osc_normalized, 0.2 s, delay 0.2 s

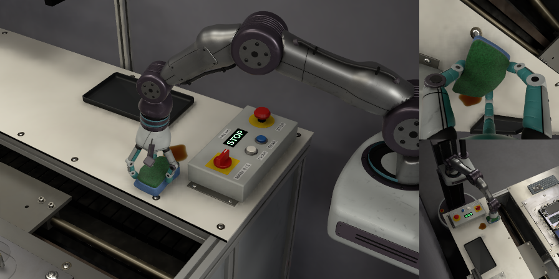R 544 130 27, 10 3 -99, 99 0 10, 66, tips 0 -45 124, 32 18 124, -32 19 124. Camera -61 881 836, 41 -68 -60, -85 -53 1

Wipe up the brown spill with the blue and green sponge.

[0.014, -0.063, -0.020, 0.000, 0.000, 0.000, 0.22, 0.000, 0.000, 0.000, 0.000, 0.000, 0.000, 0.000, 0.000, 0.000]
